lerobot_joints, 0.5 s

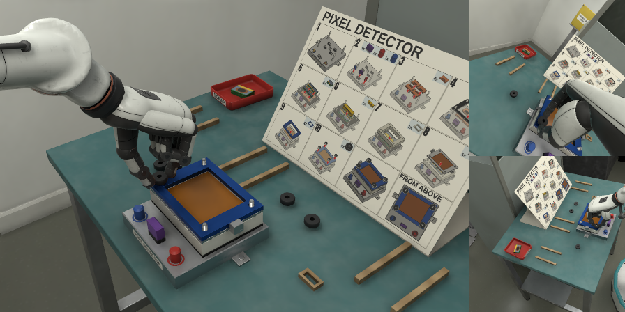R joints -3 -24 131 -26 45 13, 489 10 96, 0 1 -100, 98 -22 0, 9, tips 21 46 176, 22 88 178, 10 64 89, -15 61 80, -31 59 72. Torso joints 355. Base. Camera 68 -517 611, 61 52 -59, 64 -77 -2
{"j1.pos": -3.1, "j2.pos": -24.4, "j3.pos": 130.6, "j4.pos": -26.3, "j5.pos": 45.1, "j6.pos": 12.5, "grip.pos": 7, "thumb_x.pos": 21.2, "thumb_y.pos": 45.6, "thumb_z.pos": 176.2, "index_x.pos": 21.9, "index_y.pos": 87.8, "index_z.pos": 178.2, "middle_x.pos": 9.5, "middle_y.pos": 64.2, "middle_z.pos": 88.9, "ring_x.pos": -14.6, "ring_y.pos": 61.3, "ring_z.pos": 79.6, "little_x.pos": -31.1, "little_y.pos": 59.4, "little_z.pos": 72.2, "t1.pos": 354.9, "forward.pos": 0.0, "left.pos": 0.0, "turn_left.pos": 0.0}

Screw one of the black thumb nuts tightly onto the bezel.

{"j1.pos": -14.4, "j2.pos": -18.9, "j3.pos": 126.5, "j4.pos": -54.8, "j5.pos": 64.9, "j6.pos": 54.5, "grip.pos": 0, "thumb_x.pos": 25.1, "thumb_y.pos": 64.3, "thumb_z.pos": 170.3, "index_x.pos": 25.8, "index_y.pos": 67.1, "index_z.pos": 171.7, "middle_x.pos": 9.4, "middle_y.pos": 63.5, "middle_z.pos": 89.5, "ring_x.pos": -14.5, "ring_y.pos": 61.1, "ring_z.pos": 79.6, "little_x.pos": -30.5, "little_y.pos": 59.3, "little_z.pos": 72.2, "t1.pos": 354.8, "forward.pos": 0.0, "left.pos": 0.0, "turn_left.pos": 0.0}
